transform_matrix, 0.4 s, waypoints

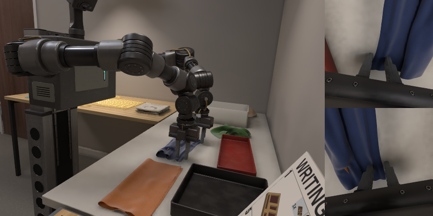R 555 12 796, -3 0 -100, 100 0 -3, 26. L 575 212 797, -3 0 -100, -98 17 3, 28. Base. Camera 769 -762 1161, -36 91 -22, 92 38 5
right matrix: -0.005 1.000 -0.029 0.555 1.000 0.005 -0.003 0.012 -0.002 -0.029 -1.000 0.796; gripper: 0.026
left matrix: -0.174 -0.984 -0.026 0.575 -0.985 0.174 0.005 0.212 0.000 0.027 -1.000 0.797; gripper: 0.028
base: 0.000 0.000 0.000

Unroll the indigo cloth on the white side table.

right matrix: 0.004 1.000 -0.030 0.554 1.000 -0.004 -0.002 0.011 -0.003 -0.030 -1.000 0.791
left matrix: -0.174 -0.984 -0.027 0.575 -0.985 0.174 0.005 0.213 0.000 0.027 -1.000 0.792
